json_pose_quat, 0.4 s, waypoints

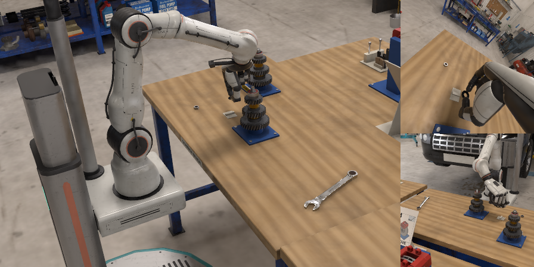R 515 184 81, 0 0 -100, 22 98 0, 9, tips 24 44 155, 25 85 157, 9 63 92, -14 60 82, -31 58 74. Base. Camera -258 -1470 998, 31 81 -50, 91 -40 -10
{"arm": {"position": [0.515, 0.184, 0.081], "rotation": [0.001, 0.111, 0.994, 0.002], "gripper": 0.009, "thumb": [0.024, 0.044, 0.155], "index": [0.025, 0.085, 0.157], "middle": [0.009, 0.063, 0.092], "ring": [-0.014, 0.060, 0.082], "little": [-0.031, 0.058, 0.074]}, "base": [0.000, 0.000, 0.000]}

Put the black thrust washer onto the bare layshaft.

{"arm": {"position": [0.524, 0.096, 0.173], "rotation": [0.000, 0.321, 0.947, -0.001], "gripper": 0.000, "thumb": [0.025, 0.049, 0.153], "index": [0.026, 0.081, 0.155], "middle": [0.009, 0.064, 0.092], "ring": [-0.015, 0.060, 0.082], "little": [-0.030, 0.058, 0.074]}}
